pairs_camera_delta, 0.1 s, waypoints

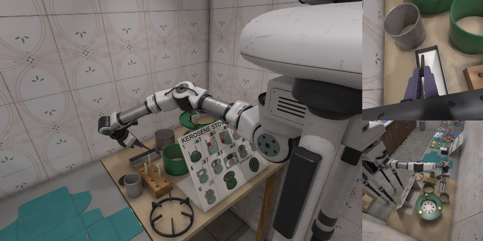R -204 120 1022, 48 44 76, 63 42 -65, 7. Base. Camera 671, -5 -89 -45

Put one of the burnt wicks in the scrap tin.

position x=-1 y=+18 z=+5 rotation rx=+1.2 ry=+0.3 rz=-0.7 grip=-3 | base forward=+0 left=+0 turn_left=+0.0
